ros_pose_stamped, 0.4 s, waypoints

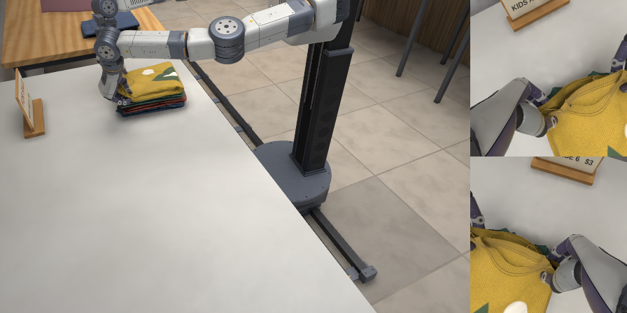R 700 -76 87, -50 34 -80, 85 -1 -53, 3, tips 15 36 124, 20 55 125, 5 54 125, -13 48 121, -28 50 109. L 701 78 88, -50 -34 -79, -85 0 53, 4, tips 15 -34 124, 21 -53 126, 4 -52 126, -13 -47 122, -28 -49 109. Base. Camera 675 1110 685, -24 -70 -67, -95 33 0
right_pose: {position: {x: 0.7000, y: -0.0756, z: 0.0874}, orientation: {x: -0.707, y: -0.632, z: 0.074, w: 0.309}}
right_gripper: {position: 0.0028}
right_thumb: {thumb_x: 0.0152, thumb_y: 0.0365, thumb_z: 0.1238}
right_index: {index_x: 0.0201, index_y: 0.0546, index_z: 0.1252}
right_middle: {middle_x: 0.0046, middle_y: 0.0539, middle_z: 0.1249}
right_ring: {ring_x: -0.0126, ring_y: 0.0484, ring_z: 0.1214}
right_little: {little_x: -0.0278, little_y: 0.0504, little_z: 0.1095}
left_pose: {position: {x: 0.7007, y: 0.0779, z: 0.0881}, orientation: {x: 0.701, y: -0.636, z: -0.076, w: 0.312}}
left_gripper: {position: 0.0040}
left_thumb: {thumb_x: 0.0153, thumb_y: -0.0339, thumb_z: 0.1244}
left_index: {index_x: 0.0212, index_y: -0.0532, index_z: 0.1258}
left_middle: {middle_x: 0.0041, middle_y: -0.0524, middle_z: 0.1256}
left_ring: {ring_x: -0.0127, ring_y: -0.0471, ring_z: 0.1219}
left_little: {little_x: -0.0275, little_y: -0.0491, little_z: 0.1091}
base: {forward: 0.0000, left: 0.0000, turn_left: 0.000}

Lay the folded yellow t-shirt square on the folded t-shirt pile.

right_pose: {position: {x: 0.7065, y: -0.0815, z: 0.0912}, orientation: {x: -0.705, y: -0.637, z: 0.065, w: 0.305}}
right_gripper: {position: 0.0057}
right_thumb: {thumb_x: 0.0153, thumb_y: 0.0324, thumb_z: 0.1238}
right_index: {index_x: 0.0213, index_y: 0.0626, index_z: 0.1253}
right_middle: {middle_x: 0.0035, middle_y: 0.0639, middle_z: 0.1250}
right_ring: {ring_x: -0.0126, ring_y: 0.0634, ring_z: 0.1224}
right_little: {little_x: -0.0288, little_y: 0.0664, little_z: 0.1105}
left_pose: {position: {x: 0.7067, y: 0.0841, z: 0.0918}, orientation: {x: 0.702, y: -0.640, z: -0.068, w: 0.304}}
left_gripper: {position: 0.0129}
left_thumb: {thumb_x: 0.0153, thumb_y: -0.0289, thumb_z: 0.1244}
left_index: {index_x: 0.0211, index_y: -0.0644, index_z: 0.1258}
left_middle: {middle_x: 0.0041, middle_y: -0.0644, middle_z: 0.1256}
left_ring: {ring_x: -0.0127, ring_y: -0.0613, ring_z: 0.1229}
left_little: {little_x: -0.0295, little_y: -0.0641, little_z: 0.1101}
base: {forward: 0.0000, left: 0.0002, turn_left: 0.000}
